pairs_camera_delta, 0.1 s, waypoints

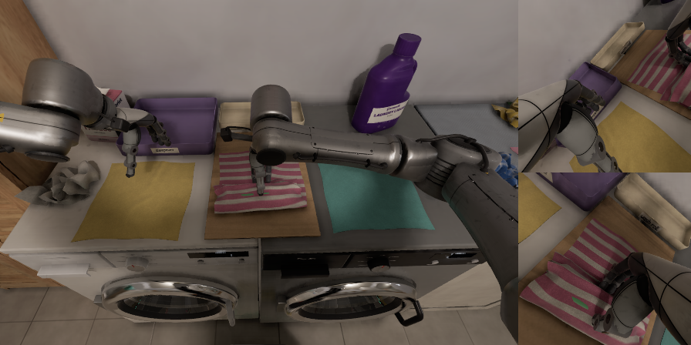R 0 32 643, 0 92 39, -6 -39 92, 44, tips 14 24 133, 24 83 135, 6 85 135, -11 85 132. L -258 -40 589, -3 73 68, -29 65 -70, 104, tips 9 10 133, 25 -113 135, 7 -112 136, -11 -113 131. Base. Head 0 49. Camera 552, 0 -66 -75

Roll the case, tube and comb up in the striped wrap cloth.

R: position x=+0 y=-4 z=-2 rotation rx=-5.6 ry=+0.0 rz=+0.0 grip=-8 thumb thumb_x=+0 thumb_y=+4 thumb_z=+0 index index_x=+0 index_y=-4 index_z=+0 middle middle_x=+0 middle_y=-3 middle_z=+0 ring ring_x=+0 ring_y=-1 ring_z=+0 | L: position x=+0 y=+0 z=+1 rotation rx=-0.1 ry=+0.1 rz=+0.0 thumb thumb_x=+0 thumb_y=+0 thumb_z=+0 middle middle_x=+0 middle_y=+0 middle_z=+0 ring ring_x=+0 ring_y=+0 ring_z=+0 | base forward=+0 left=+1 turn_left=+0.0 | head pan=+0.3 tilt=+0.4
